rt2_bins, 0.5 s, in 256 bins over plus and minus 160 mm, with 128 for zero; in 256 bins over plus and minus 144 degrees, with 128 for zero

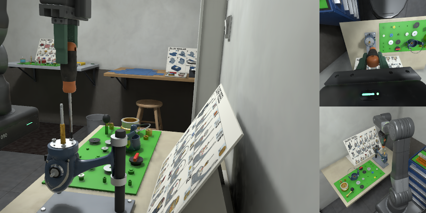R 483 -256 328, -3 1 -100, -3 100 1, 31. Base. Camera 747 -768 373, -13 96 -25, 99 15 5

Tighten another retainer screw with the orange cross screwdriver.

0 130 126 130 128 128 182 254 128 128 128
